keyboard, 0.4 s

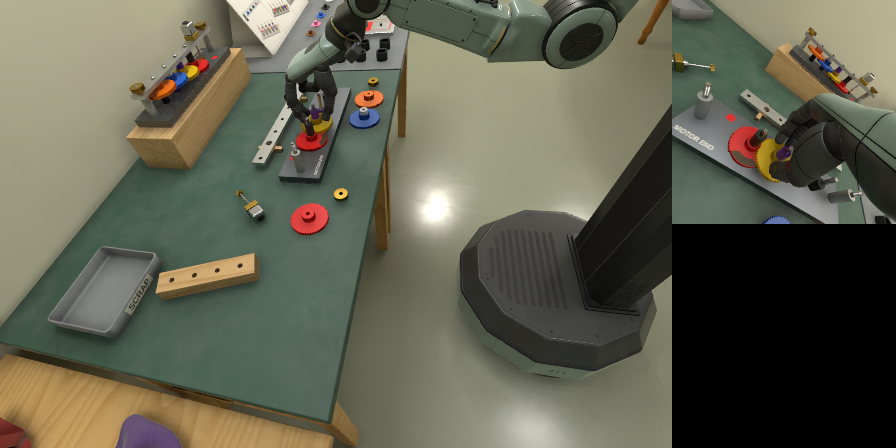R -112 428 655, -6 100 1, -97 -6 22, 29, tips 20 32 149, 31 80 150, 8 80 150, -14 49 80. Base. Camera 1310, -12 78 61, 99 15 0

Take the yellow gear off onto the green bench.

> f4 w3 x2 index 0 -1 0
